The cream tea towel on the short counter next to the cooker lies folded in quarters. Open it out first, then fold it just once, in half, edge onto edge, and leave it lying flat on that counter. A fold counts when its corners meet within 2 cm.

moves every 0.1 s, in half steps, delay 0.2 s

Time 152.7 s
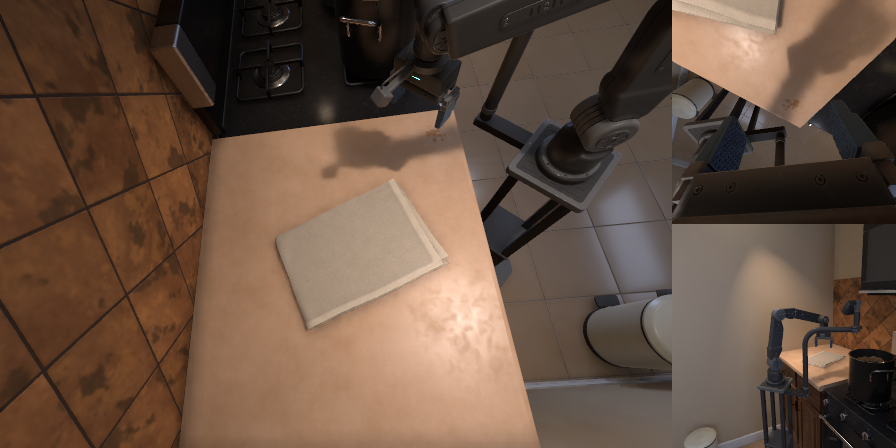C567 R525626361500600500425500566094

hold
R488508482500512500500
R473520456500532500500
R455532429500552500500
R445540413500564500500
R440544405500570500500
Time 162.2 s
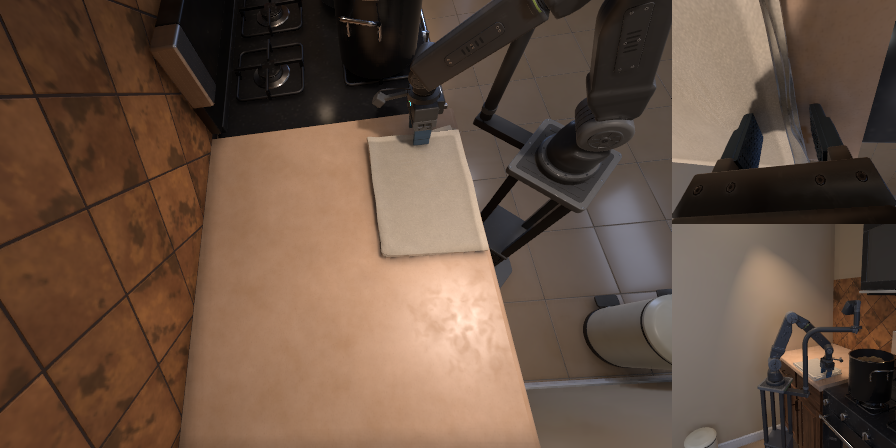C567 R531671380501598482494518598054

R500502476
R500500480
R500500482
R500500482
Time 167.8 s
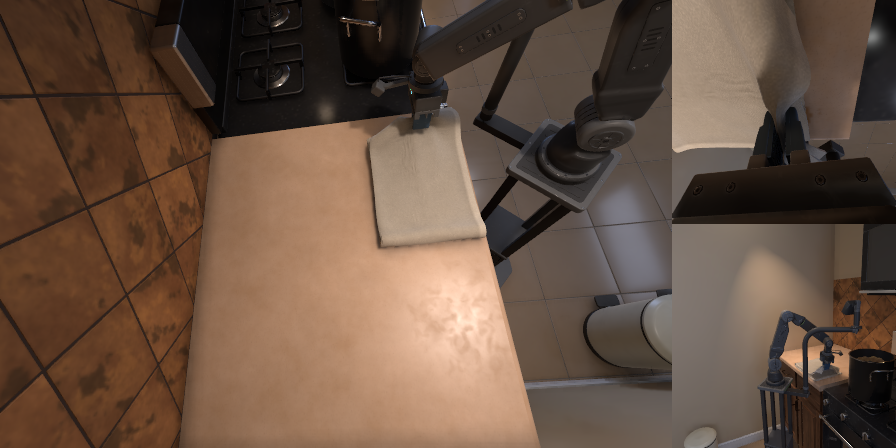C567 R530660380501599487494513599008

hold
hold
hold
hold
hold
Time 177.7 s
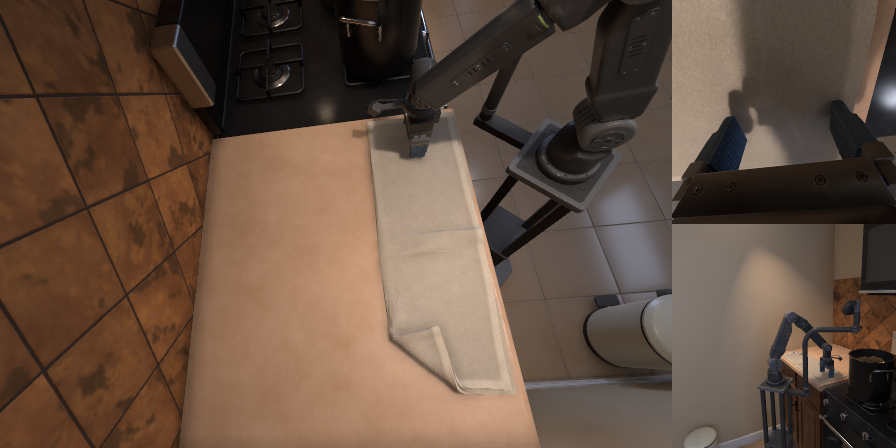C567 R528670377500600500494500600094

hold
hold
R498486470500500500460
R497470438
R496468408500506500500
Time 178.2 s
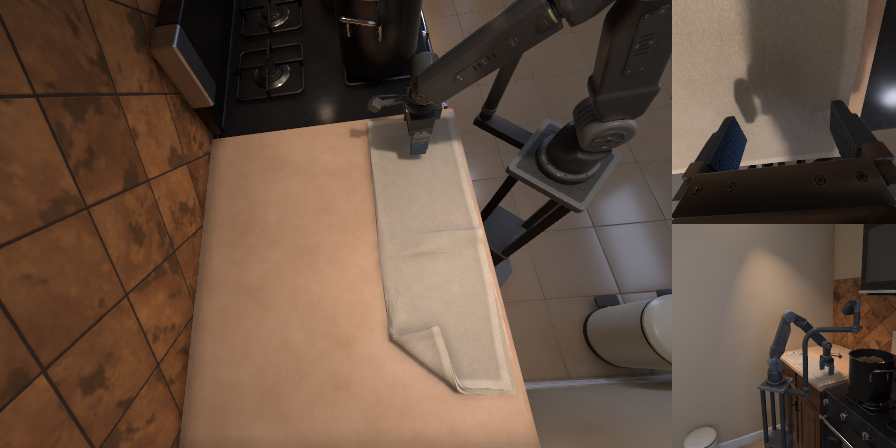C567 R528668377500600500494500600094

R494474394498514502500
R494478386498518502500
R494482382496518500500
R494488382496520500500
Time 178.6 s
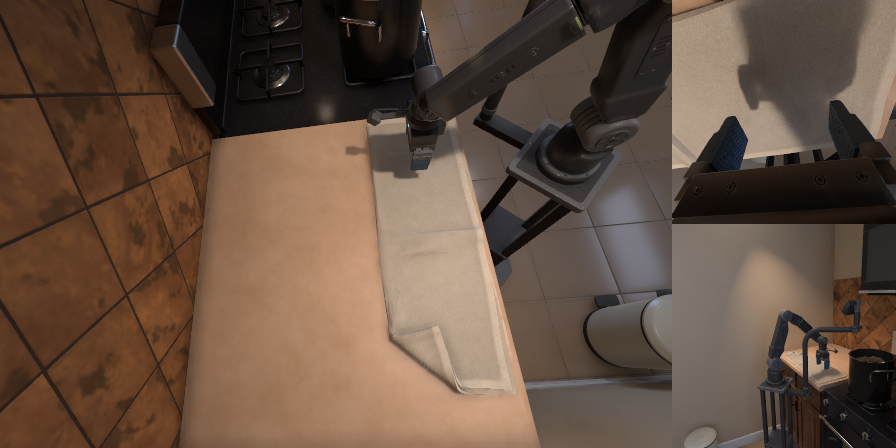C567 R527662360500600500499500600087

R494492382496520500500
R492492382496518502500
R492494382496518502500
R494496382496520500500
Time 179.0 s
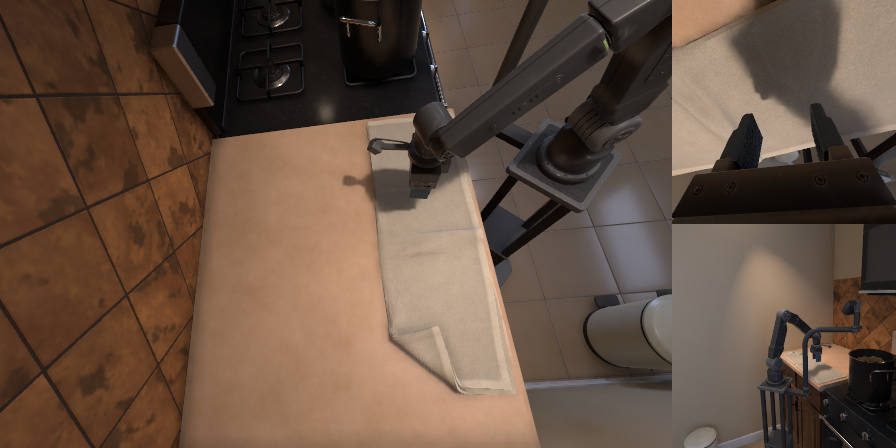C567 R526659335499600498513502599054

R494498380496520500500
R492500380496518500500
R492500382496518500500
R492502382496518500500
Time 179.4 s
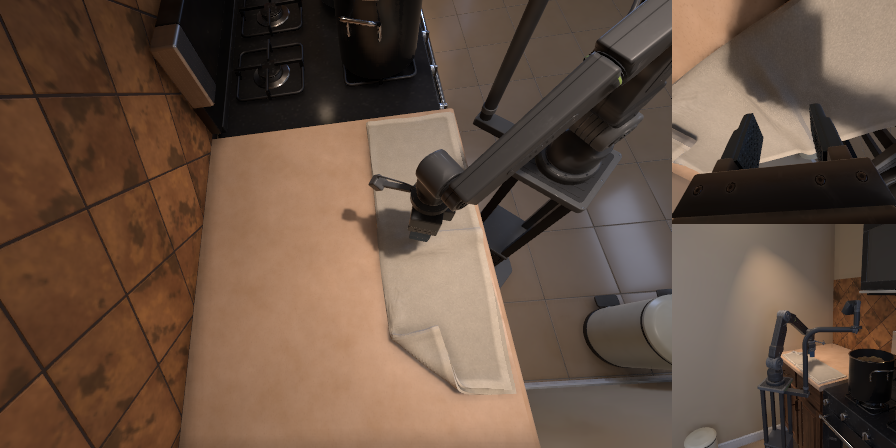C567 R525658310498600497526504596054

R494502382496518500500
R494504382496518502500
R494506386496518502500
R494508404498516500500
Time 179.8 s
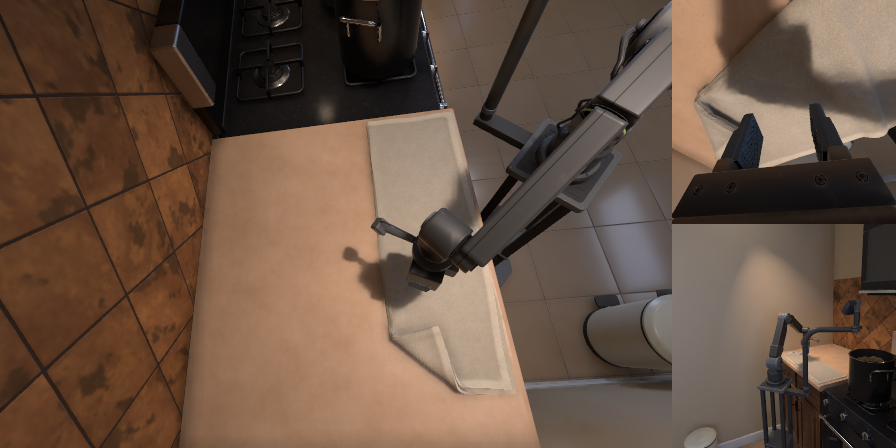C567 R523658285497600495539506592054

R495506428498512500500
R497504462
R498502488498502500500
hold
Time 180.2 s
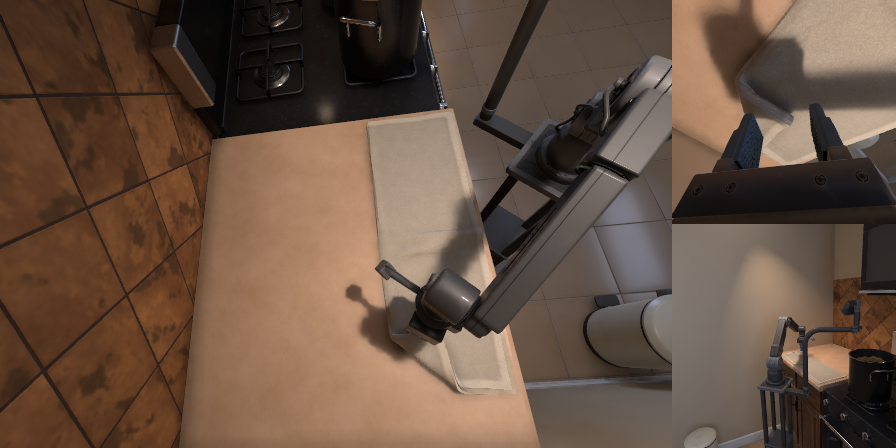C567 R523659265496600494549507587054

hold
R506512500488492506500
R514526500476484512500
R520536502472480514500
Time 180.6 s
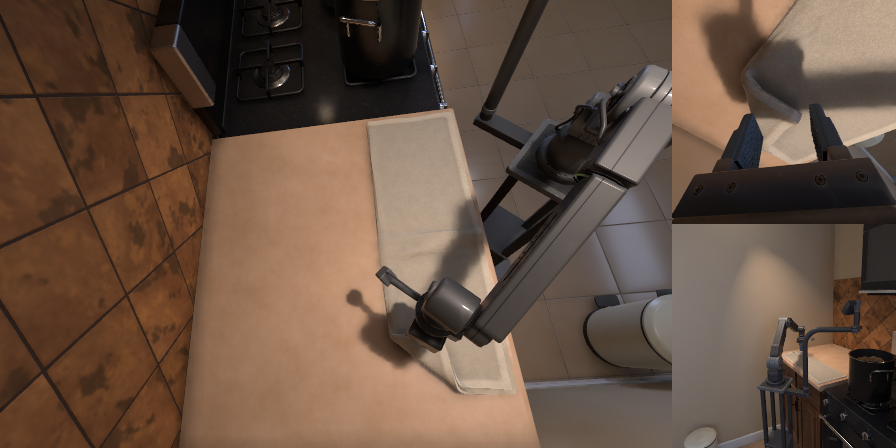C567 R522659263496600493550507586054

R520538502474480514500
R512534500482488510500
R502526498
R496516492
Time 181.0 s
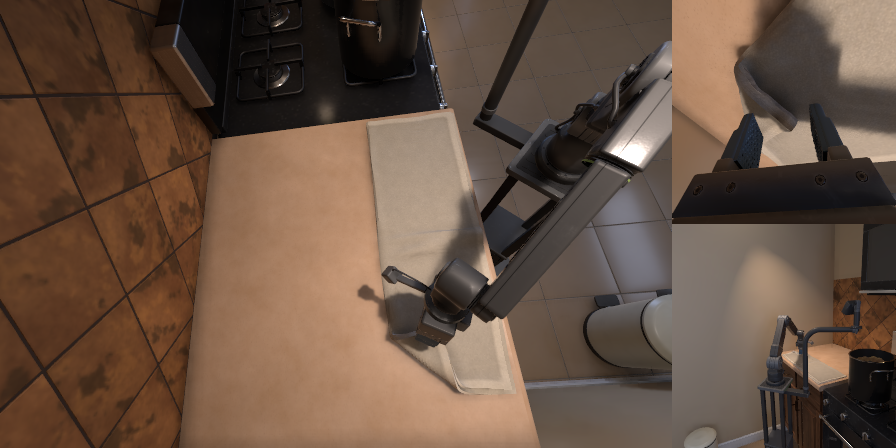C567 R526666263490596474537528589054

R490508484
R482502472
R473500462
R469500455500498500500
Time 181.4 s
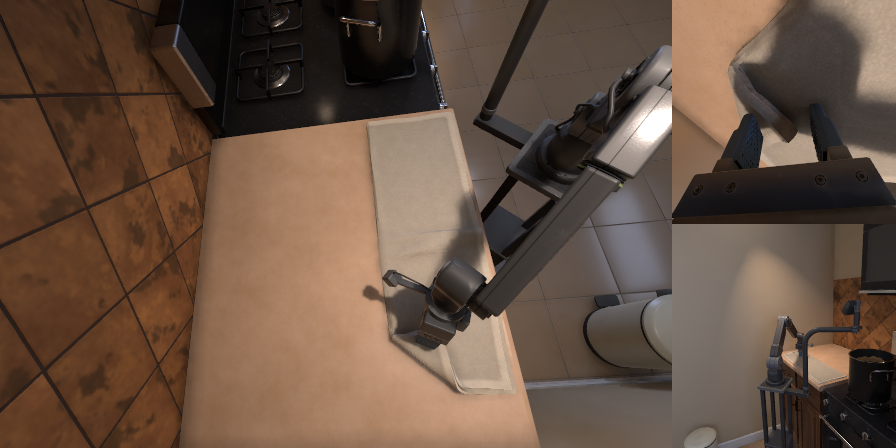C567 R525670261488595471535531588054

R467500451
R467500449500500500500
R465500449
R465500449
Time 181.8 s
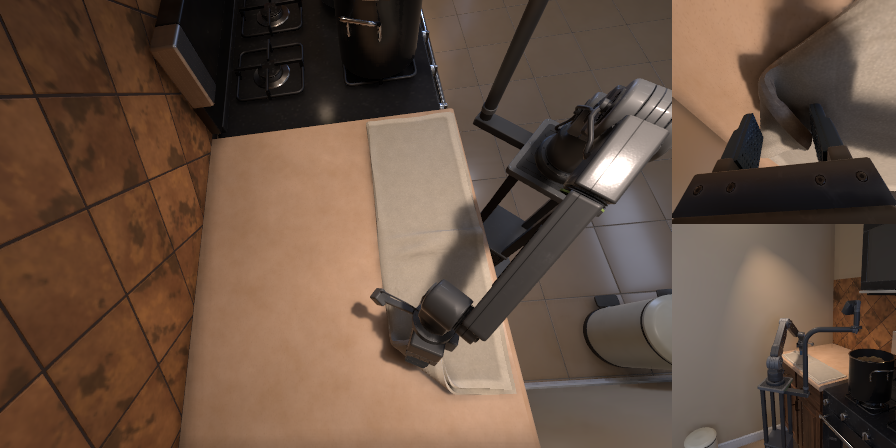C567 R519670252489595471534531589054

R465500451
R467500451
R469498453
R473494460
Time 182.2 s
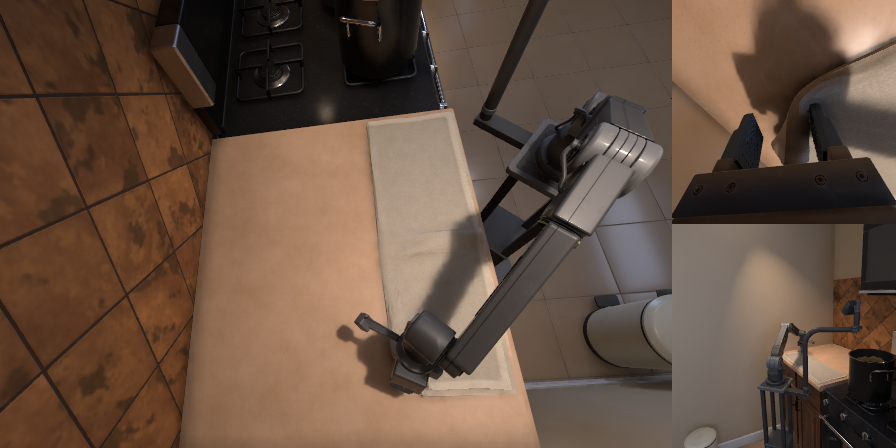C567 R512670242489595471535531589054

R476488470
R486472482
R496460494
R500468500
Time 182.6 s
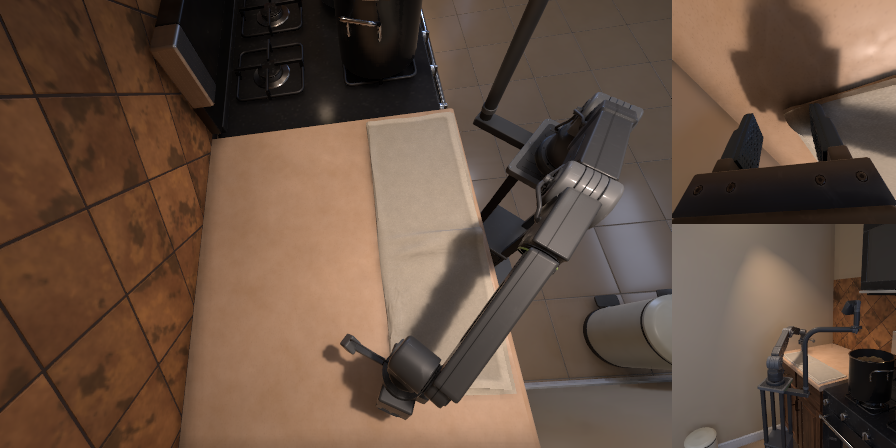C567 R506669233489595471535531589054

hold
hold
hold
R518486524502500500482
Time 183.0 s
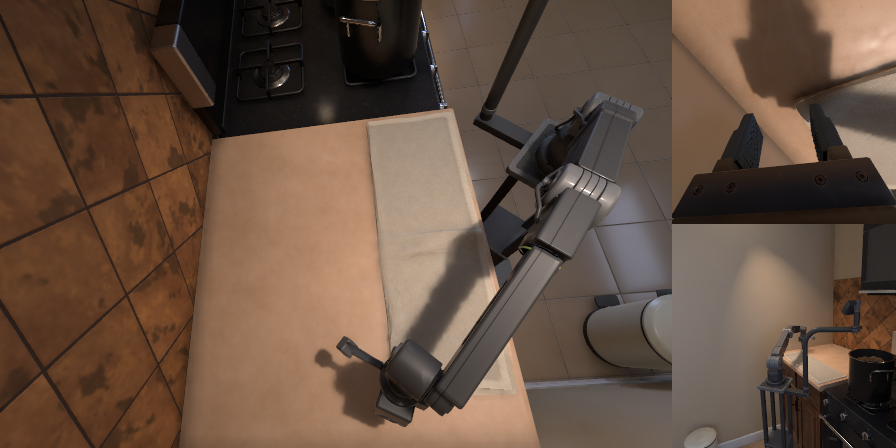C567 R505663232489595471535531589054

R537472547506502498500
R559464559506512496500
R579472561506526492500
R593480558506548488500
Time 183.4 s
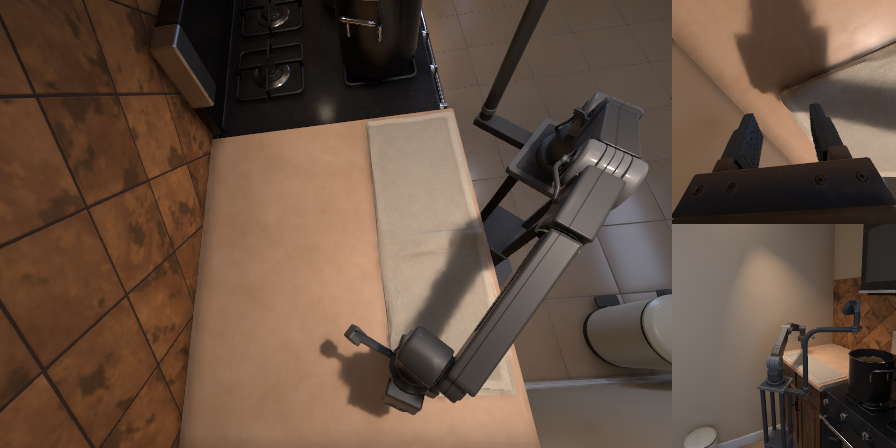C567 R510659239489596474536529589050

R601492550506566482500
R605500544508576482500
R607506538510578484500
R608512530510578486500
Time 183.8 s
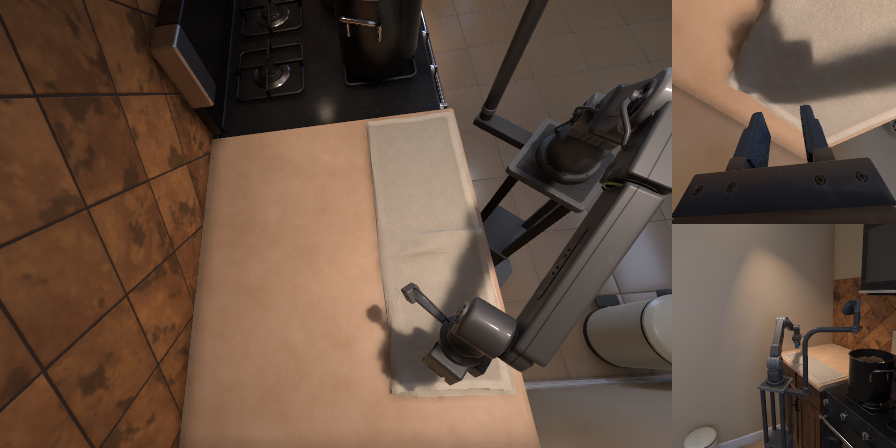C567 R530656250490598481569520569036

R606518526510578490500
R588518517510566492500
R566516511510550494500
R536510505508528498500
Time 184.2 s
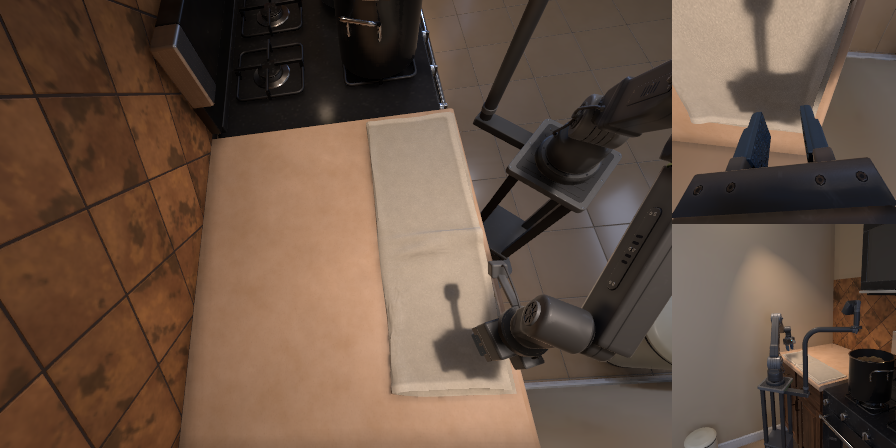C567 R553658257491599494597510523036

hold
hold
hold
R498516498500502498500
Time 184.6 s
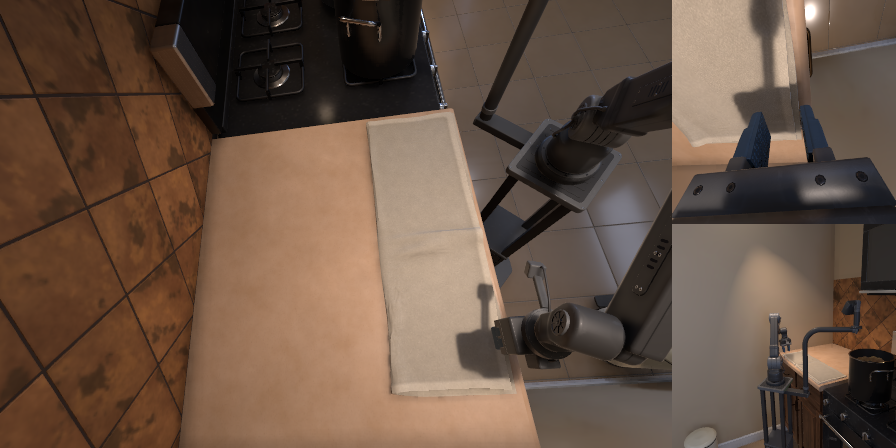C567 R559660258492600500599508506036

R498534496
R498544496500504500500
R498546496
R498542496500502500500
R498534498
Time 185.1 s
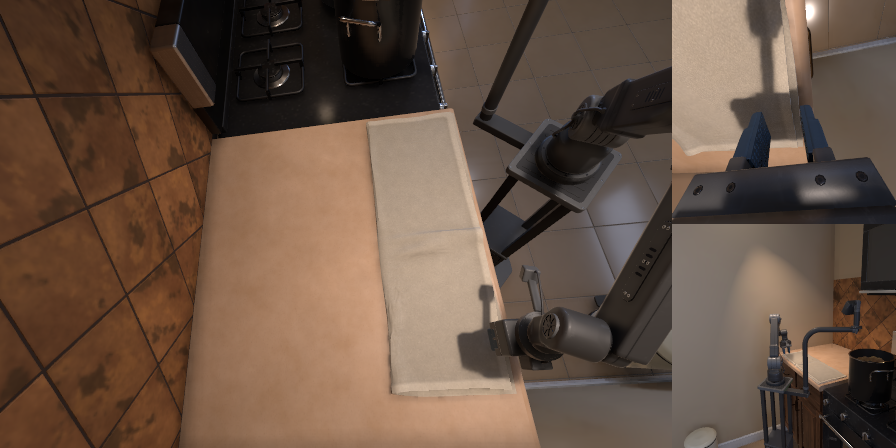C567 R559666257492600500600508504036

R496520500
R494510500
R486504500
R480502500
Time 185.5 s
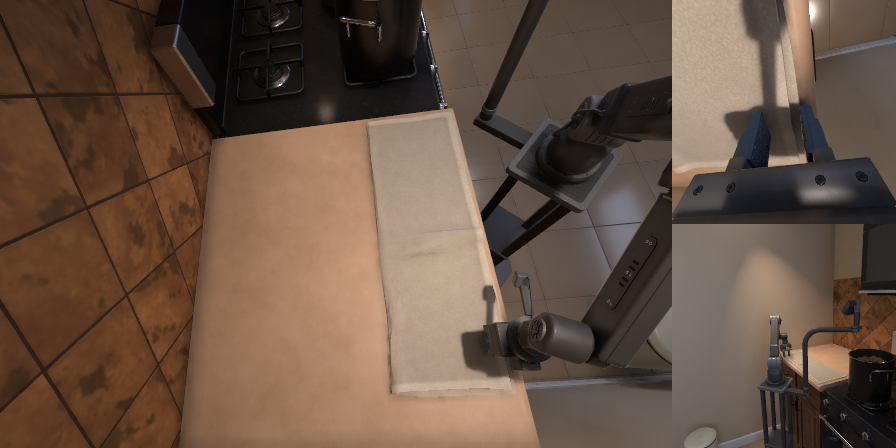C567 R558673257492600500600508503036

R480500500
R486498500500500500490
R492498500500500500490
R494498500500500500490
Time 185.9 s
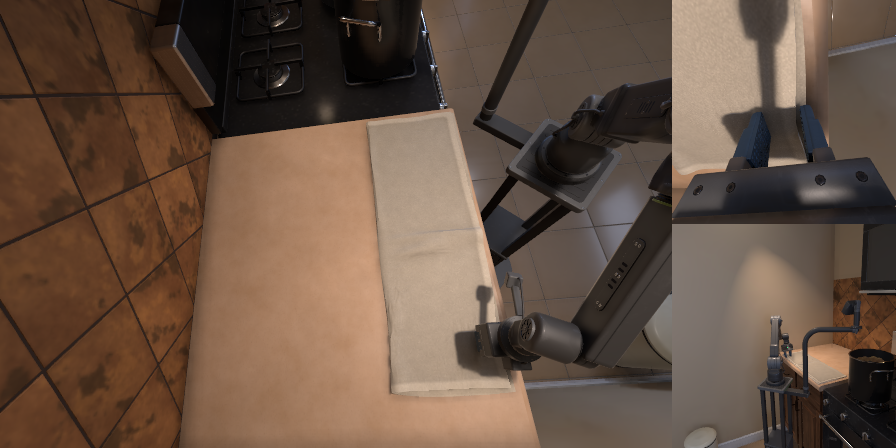C567 R555673257492600500600508503036

R498498500
R502498500500500500490
R504498500500500500490
R504500500500500500490
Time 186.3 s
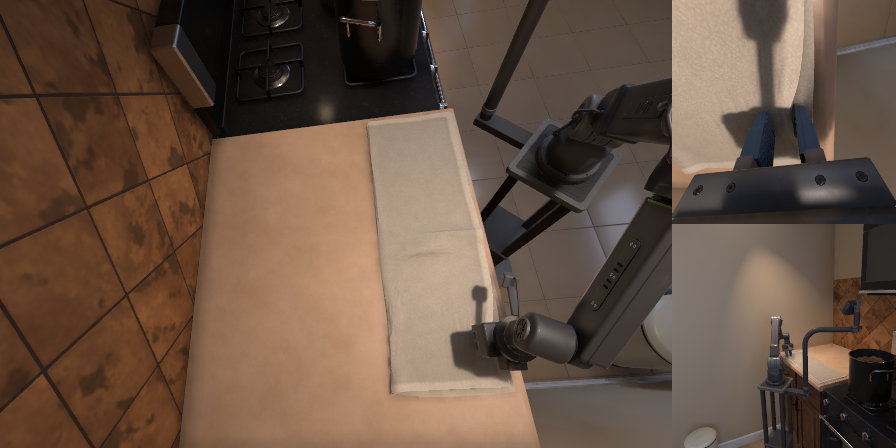C567 R553673256492600500600508504026

R504500500500500500474
R504500500
R504498500
R504498500
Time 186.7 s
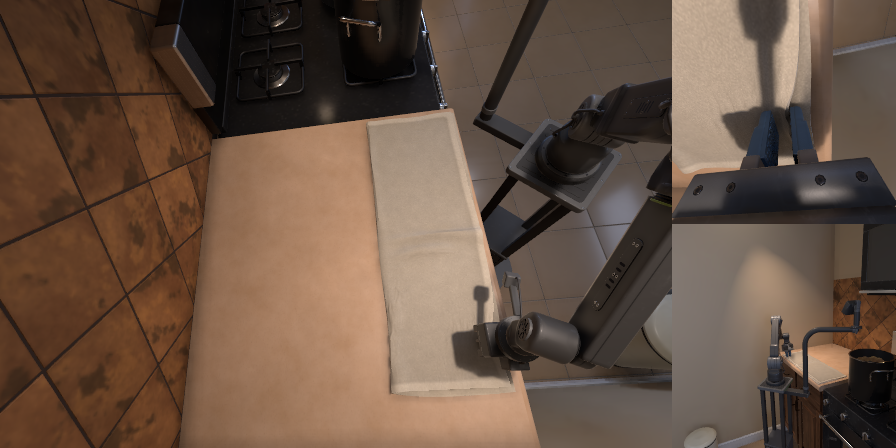C567 R554673257492600500600508503013

R502496500
R498494500
R492484498
R484472498
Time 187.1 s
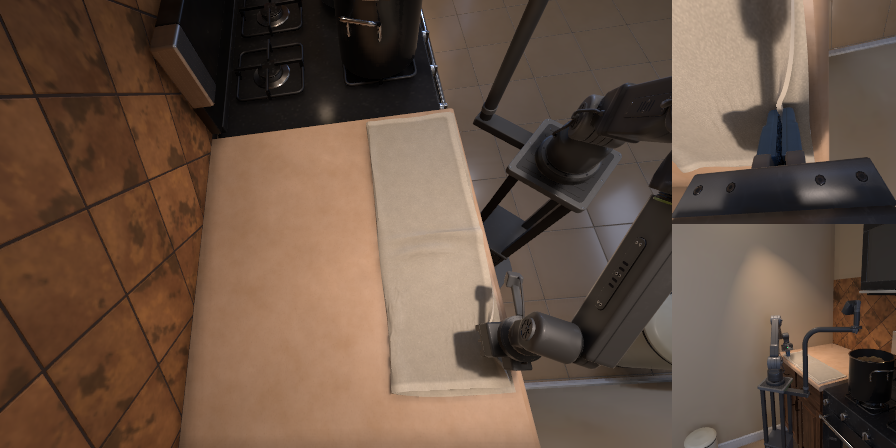C567 R555672257492600500600508503002

R476454498
R472444500
R480460500
R492486500
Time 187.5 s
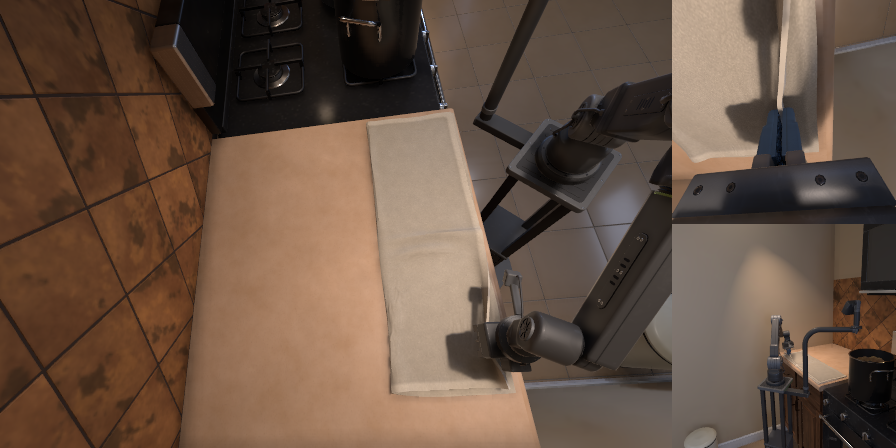C567 R552667256493600500600507504002

hold
R500500500
hold
hold
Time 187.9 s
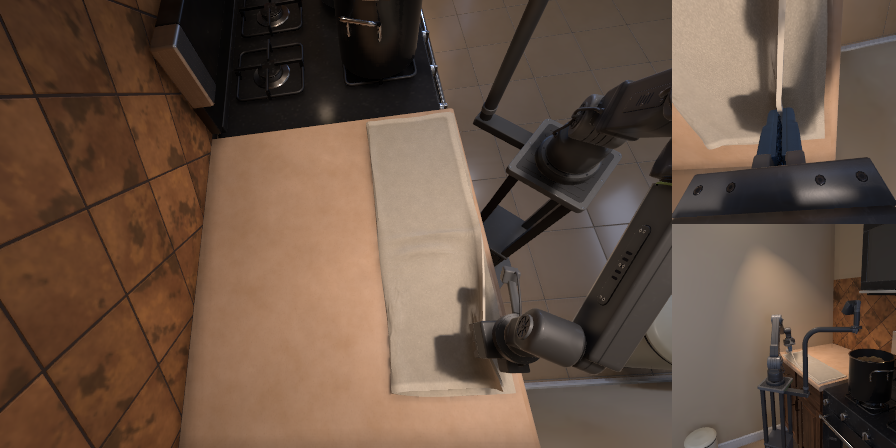C567 R549661256493600500600507504002

R482480500496502504500
R464456499494502508500
R444436497492502510500
R432428497492502510500
R422426497492502510500
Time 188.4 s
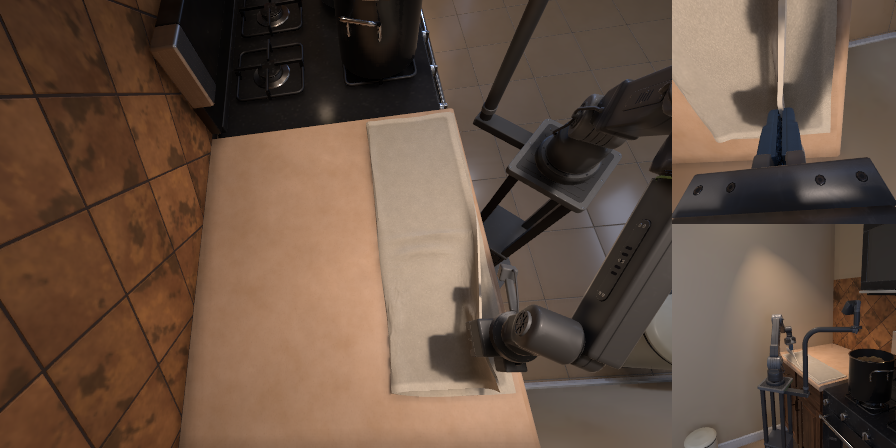C567 R546657256490599498599510503002

R418430497492502510500
R416434497492502512500
R412438495492502512500
R408444494492502512500
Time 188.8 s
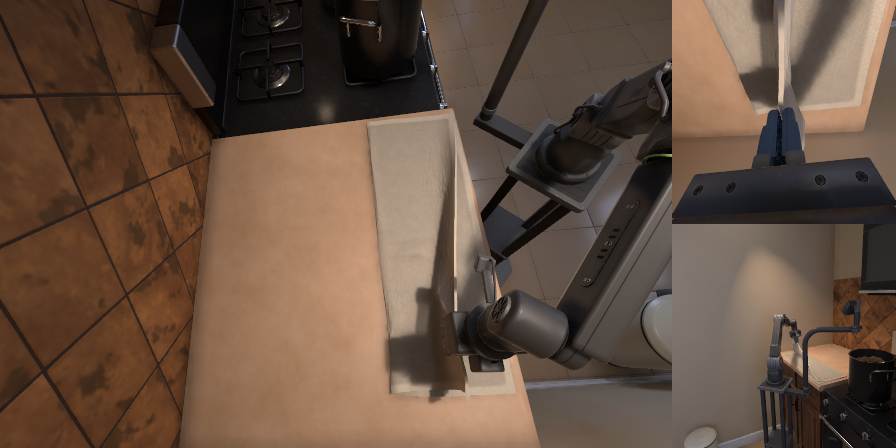C567 R530642255483598492599517500002

R404452496490502512500
R400466496490502514500
R396486494490504514500
R396508494488504514500
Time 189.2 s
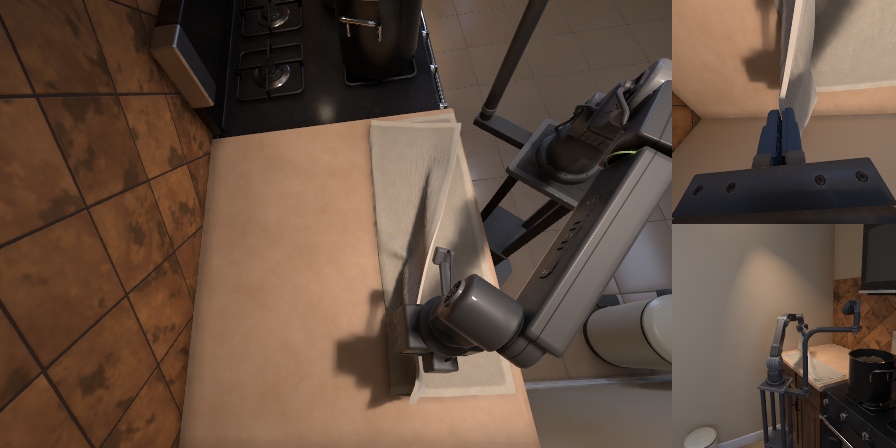C567 R511630254476596486597524498002

R396524494488502516500
R400538494486502518500
R404550494486502518500
R410558495486502520500
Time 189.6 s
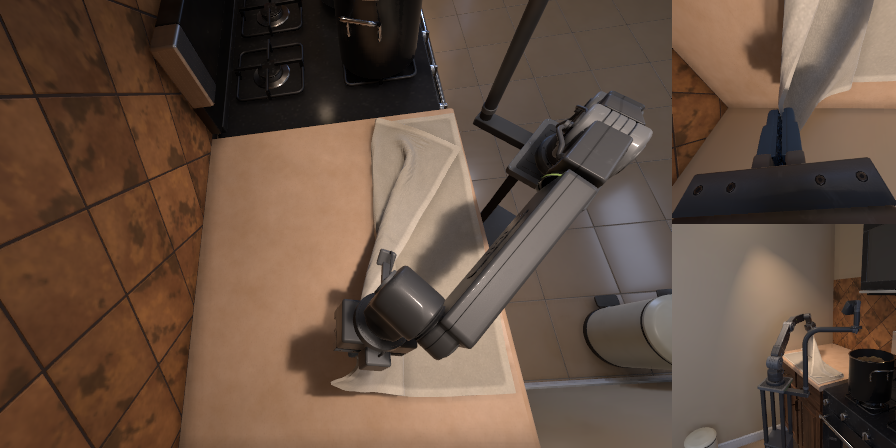C567 R489630253466592479594533493002

R414566495484502520500
R422574497484502522500
R430582497484502522500
R442588495486500520500
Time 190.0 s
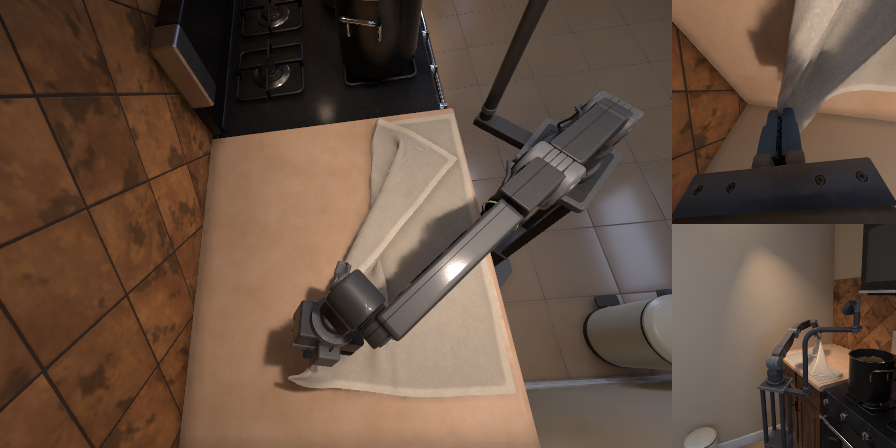C567 R469642252454584470589544488002

R452590495488500518500
R466580497492500512500
R480562500496500506500
R492534500498500504500
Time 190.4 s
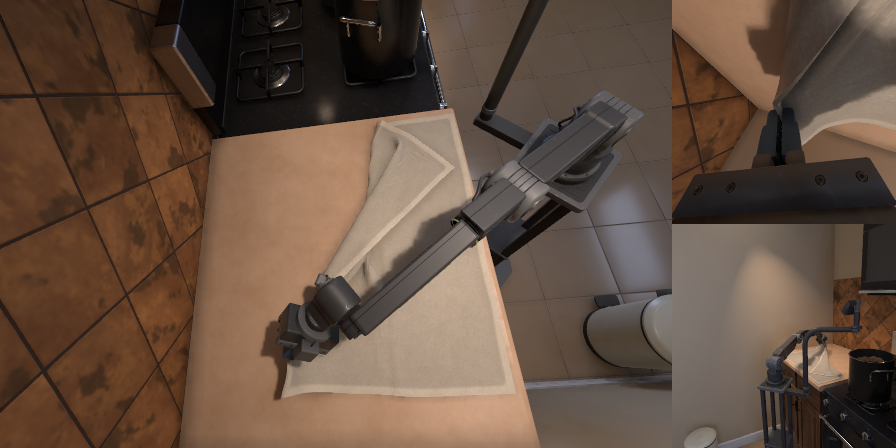C567 R457661252443573462582554483002

hold
hold
hold
hold
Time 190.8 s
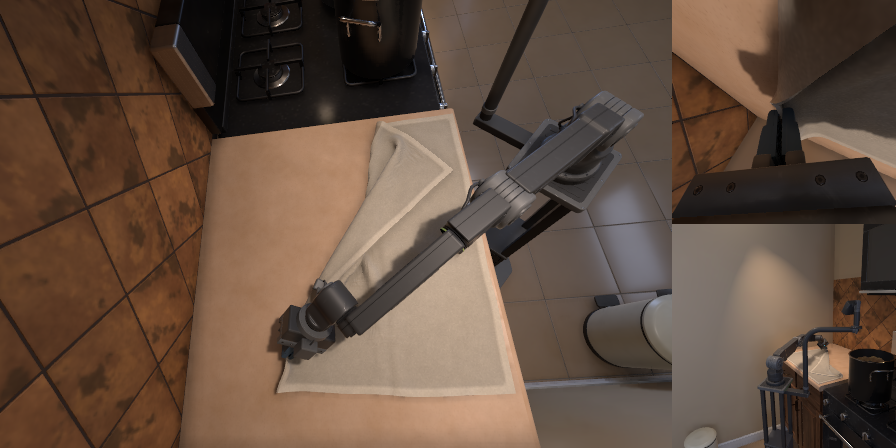C567 R454669252441571461580557481002

hold
R500500498500500500524
R498498500
R498494500500500502500
R496488500498500504500
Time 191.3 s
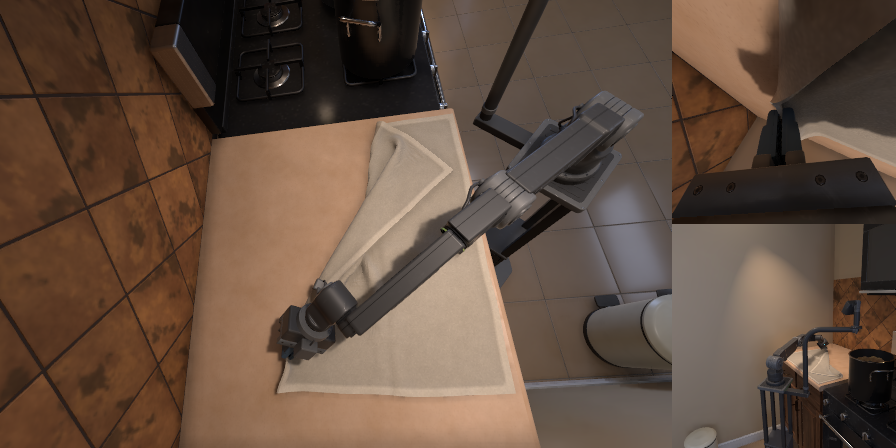C567 R454669252441571461580557482002

R494486500496500504500
R492490502496500504500
R490492502496500506500
R484494500496500510500
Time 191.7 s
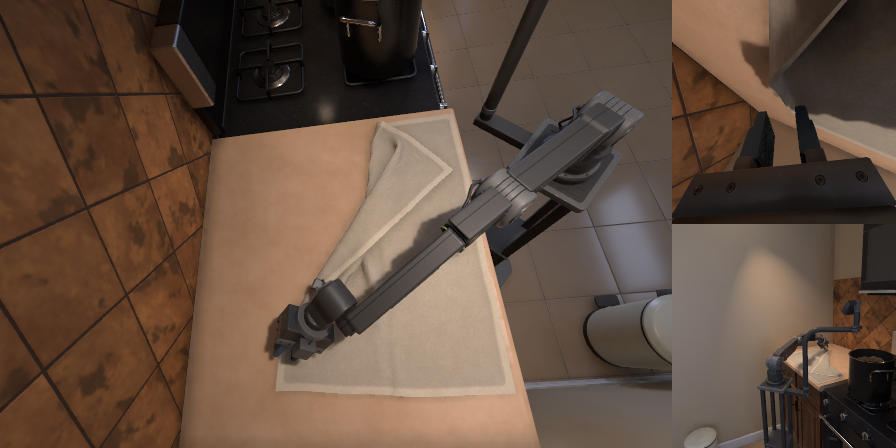C567 R453667252440569460579558481026

R480494502494502512500
R486490502494500508500
R498480500498500502500
R510462498502500496500
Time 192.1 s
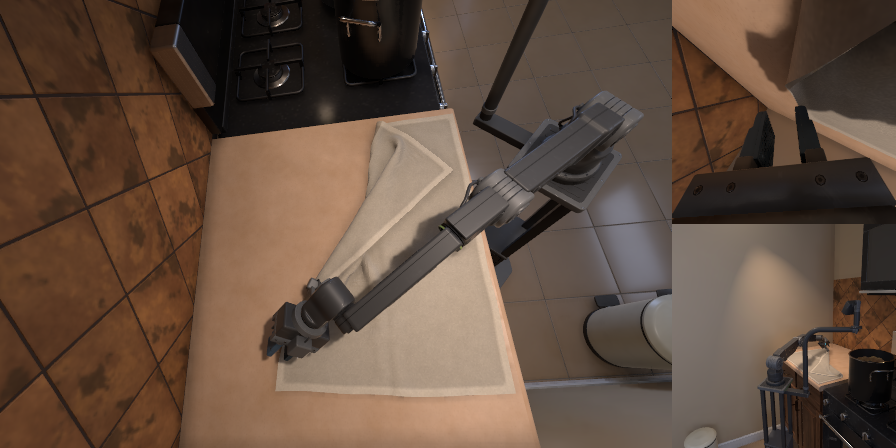C567 R450666252435563457575562478026

R520454498506500492500
R514466500504500494500
hold
hold
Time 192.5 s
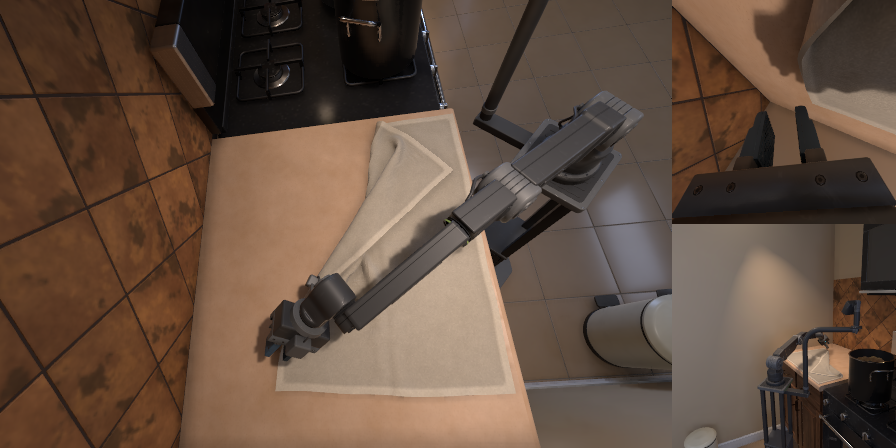C567 R452658252437566458577561479026

R518488518502500496509
R535476541506500492500
R553470559504504490500
R565478573500510486500
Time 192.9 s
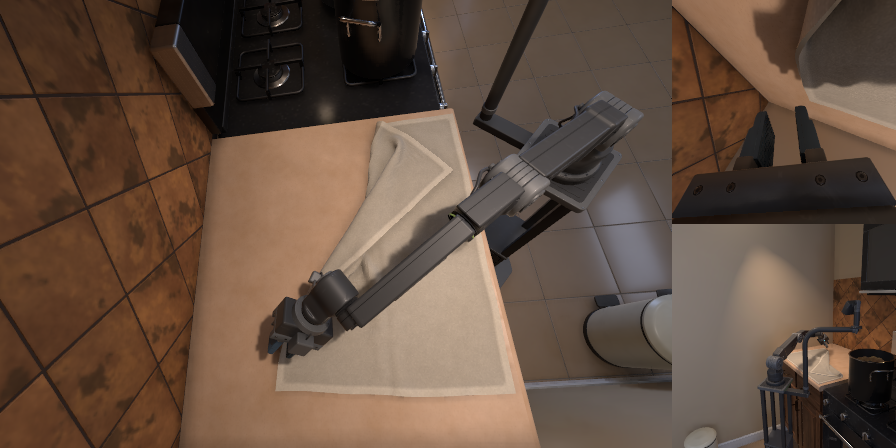C567 R455656254439567459578559480026

R575480583498514482500
R581486589500516478500
R585490591500516476500
R584494593502518474500
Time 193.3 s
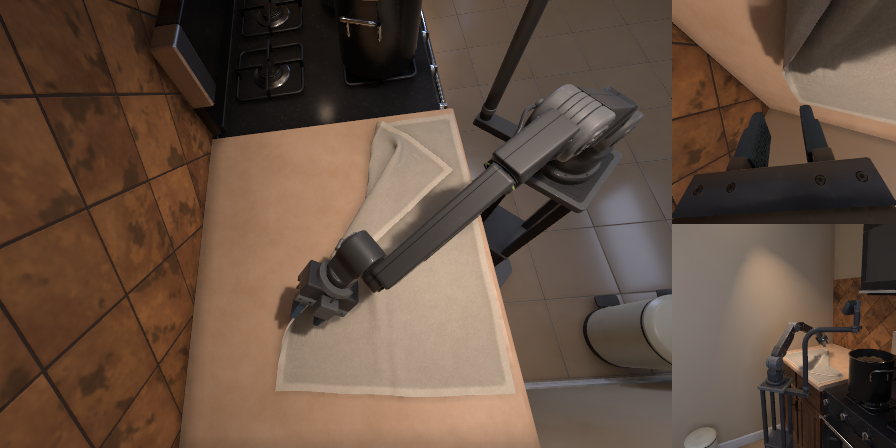C567 R469651270443574464582551474035

R584496595504520472500
R584500593504520472500
R584502593504520474500
R584504593506522474500
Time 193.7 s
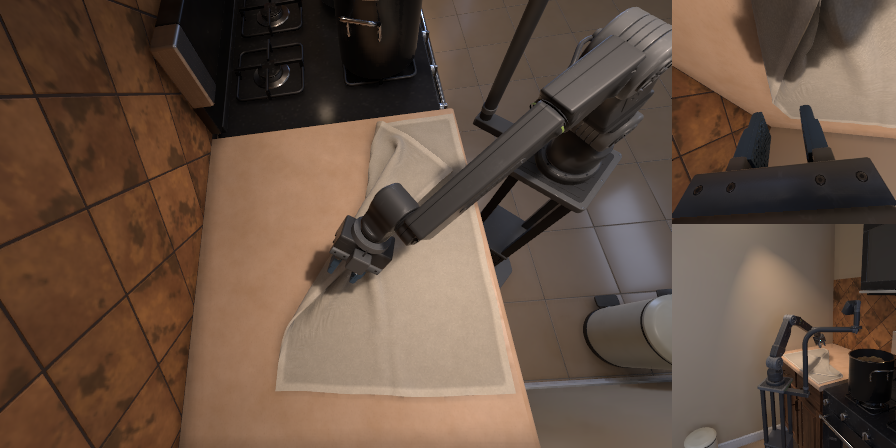C567 R487649290453584472586536464035

R582504593508522474500
R582506593508522476500
R584510593508522476500
R584512593510524476500
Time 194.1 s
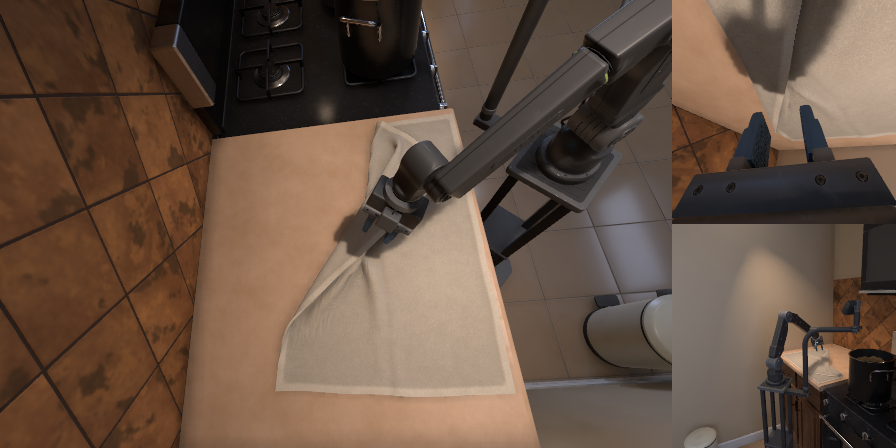C567 R504650310465592482585522452035

R582514593510524478500
R582518593510524478500
R582522593510524480500
R583528591510524480500
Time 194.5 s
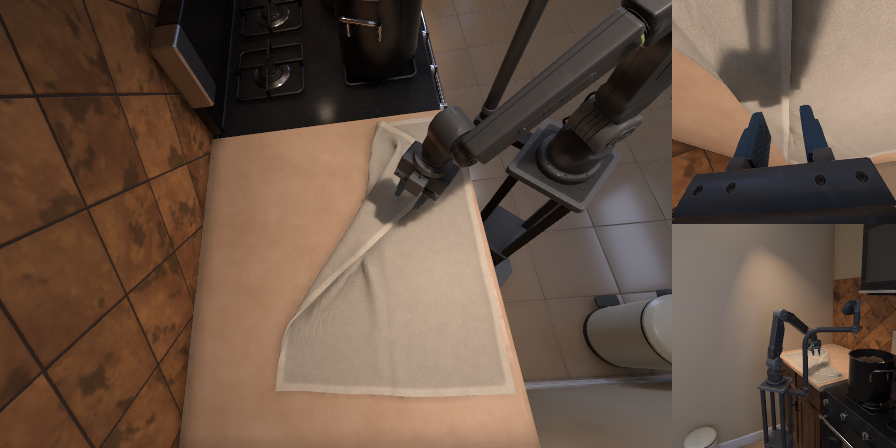C567 R522652329478597492578513439035

R575530583510520482500
R559528567512518484500
R539522545510512486500
R518512520506506492500
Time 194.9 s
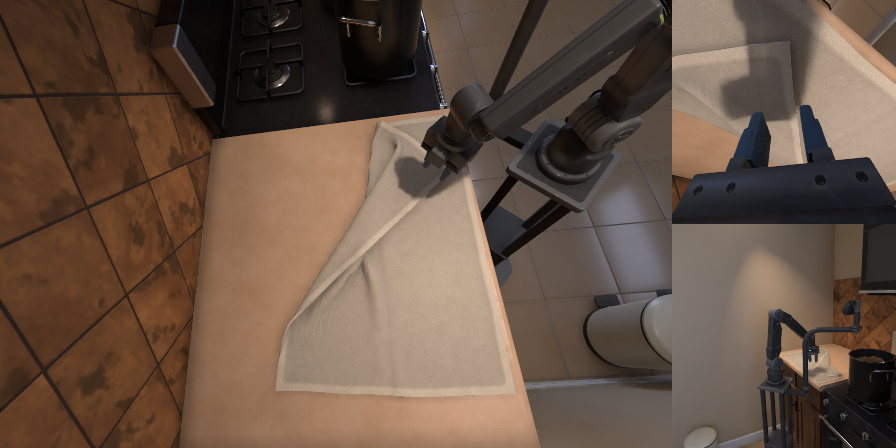C567 R539658348490599502569508428035

hold
hold
hold
hold
R500516498
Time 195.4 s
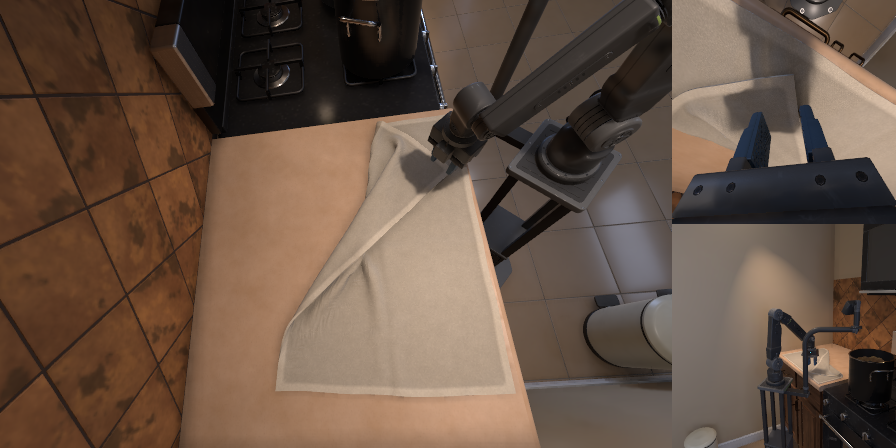C567 R542660352495600506566508425035

R500532496500502500500
R502544492
R502546492500502500500
R502542494
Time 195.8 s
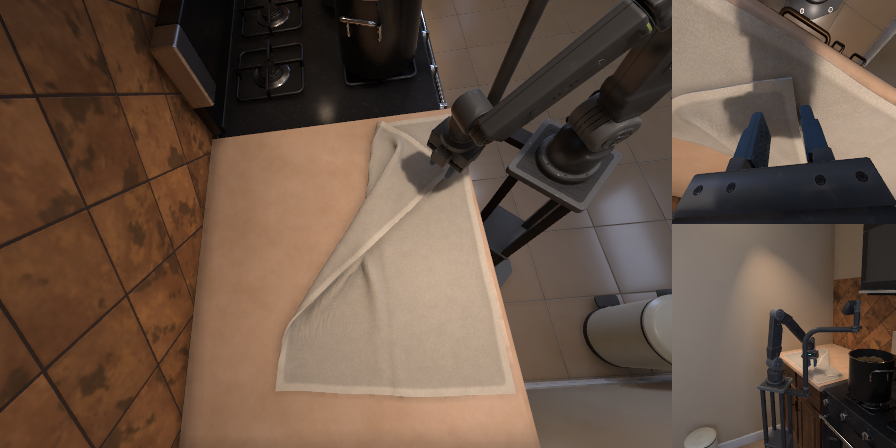C567 R542664351495600506566508425035

R500532498
R498520502
R496510506
R492504512
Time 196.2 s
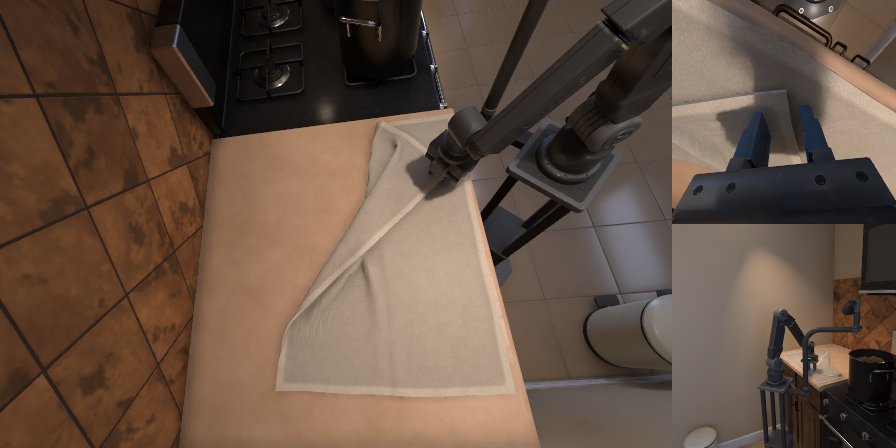C567 R542672350495600506565508425035

R488502516
R488500514
R490498510500500500490
R492498506500500500490
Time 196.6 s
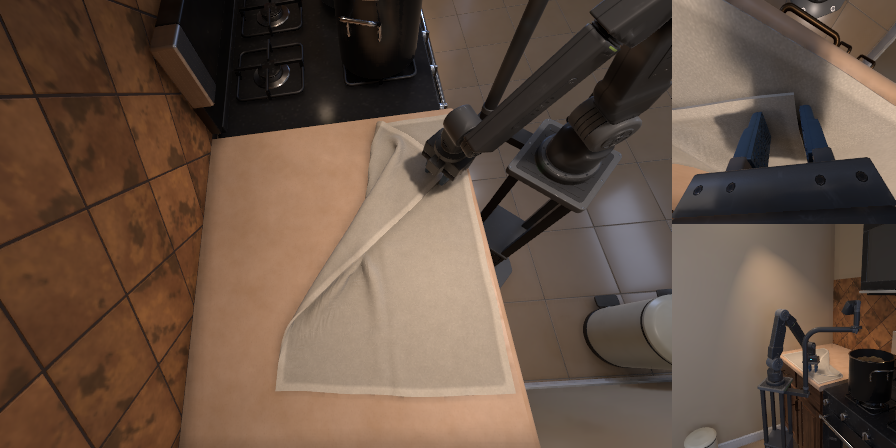C567 R540673353495600506565508425035

R496498504500500500490
R500498502500500500490
R502498498500500500490
R502500498500500500474
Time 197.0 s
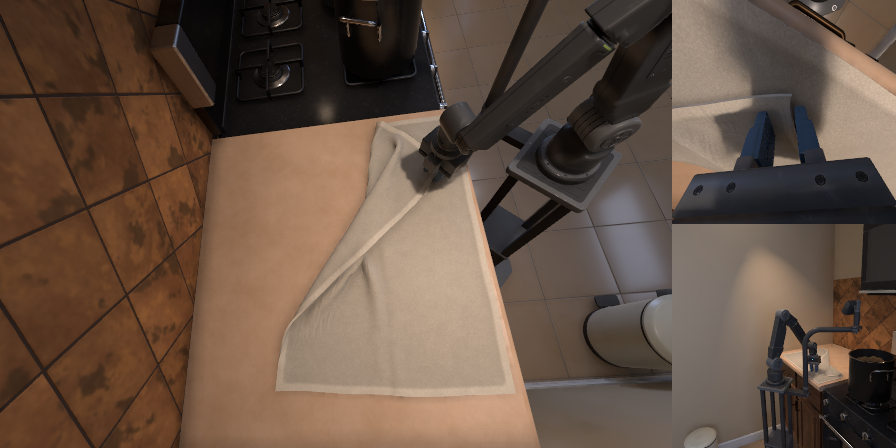C567 R539673354495600506565508425025

R502500498
R504498498
R504498496
hold
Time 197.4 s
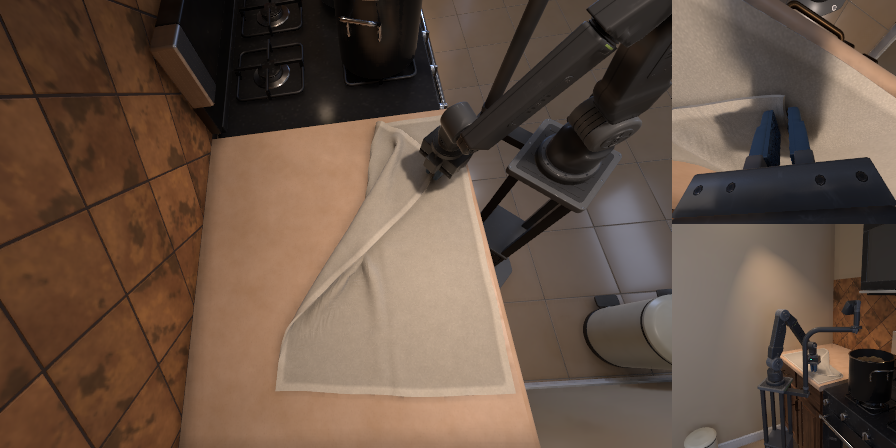C567 R540673353495600506565508425009

R502500498
R500498498
R498492500
R492482502
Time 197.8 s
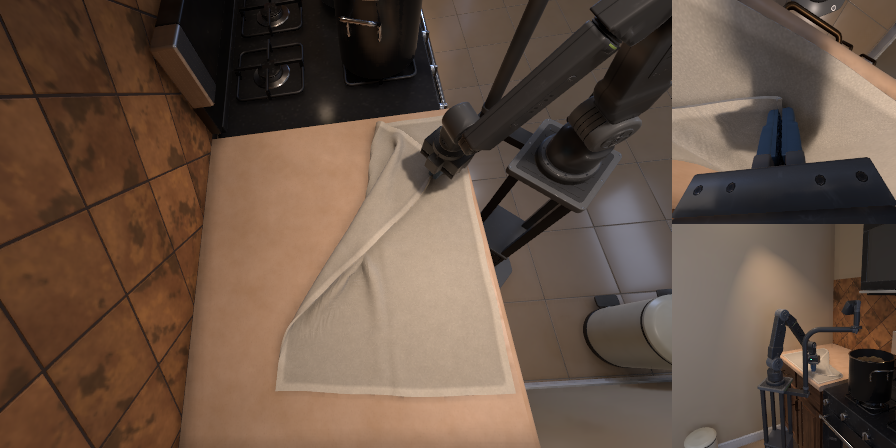C567 R540672353495600506565508425002

R486472506
R478456510
R474444512
R482460508
